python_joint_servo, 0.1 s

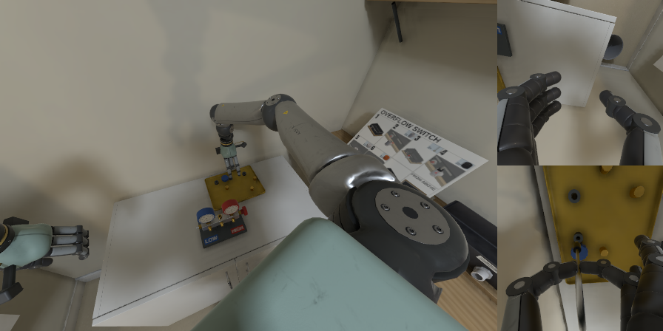R joints 90 31 -120 50 -67 18 -50, 656 -372 123, -1 -1 -100, -96 29 1, 0, tips 0 -11 128, 23 77 145, 0 6 130, -23 78 145. L joints 119 47 -111 121 -75 7 62, 501 211 318, 19 -4 -98, 19 98 0, 52, tips 0 36 145, 23 -34 147, 0 -34 147, -23 -34 147. Torso joints 829. Base. Head -40 46. Camera 118 -52 757, 53 -45 -72, -64 -77 0
right.servo_j([1.573, 0.535, -2.088, 0.878, -1.167, 0.316, -0.869])
right.gripper.move(0.000)
right.move_thumb(0.000, -0.011, 0.128)
right.move_index(0.023, 0.077, 0.145)
right.move_middle(0.000, 0.006, 0.130)
right.move_ring(-0.023, 0.078, 0.145)
left.servo_j([2.078, 0.820, -1.946, 2.116, -1.305, 0.121, 1.081])
left.gripper.move(0.052)
left.move_thumb(0.000, 0.036, 0.145)
left.move_index(0.023, -0.034, 0.147)
left.move_middle(0.000, -0.034, 0.147)
left.move_ring(-0.023, -0.034, 0.147)
torso.move(0.829)
base.move(0.000, 0.000, 0.000)
head.move(-0.695, 0.798)

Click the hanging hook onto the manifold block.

right.servo_j([1.647, 0.477, -2.131, 0.924, -1.295, 0.325, -0.817])
right.move_thumb(0.000, 0.001, 0.120)
right.move_index(0.023, 0.078, 0.145)
right.move_middle(0.000, -0.013, 0.116)
left.servo_j([2.074, 0.821, -1.948, 2.118, -1.301, 0.115, 1.081])
left.move_middle(0.000, -0.034, 0.146)
torso.move(0.832)
head.move(-0.693, 0.798)
